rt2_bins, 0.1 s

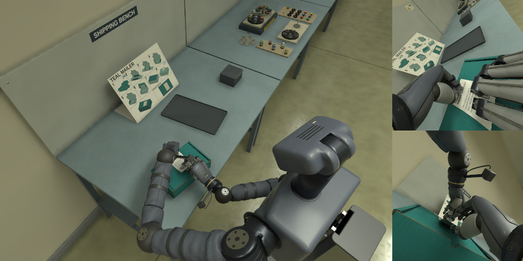R 516 37 109, 87 0 -50, 50 -1 87, 19, tips 15 28 124, 21 62 125, 3 62 125, -12 62 121, -27 64 109. L 602 27 89, 9 -9 -99, -65 75 -13, 0, tips 12 -47 120, 19 -51 125, 3 -49 124, -13 -50 121, -28 -53 110. Base. Camera 21 442 1152, 46 -44 -77, -70 -72 -1

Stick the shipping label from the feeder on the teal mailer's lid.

0 121 128 129 128 128 128 165 128 125 128 128 130 129 128 130 129 128 130 128 128 130 128 128 128 128 128 128 128 255 128 128 128 128 128 128 128 128 128 128 128 128 128 128 128 128 128 128
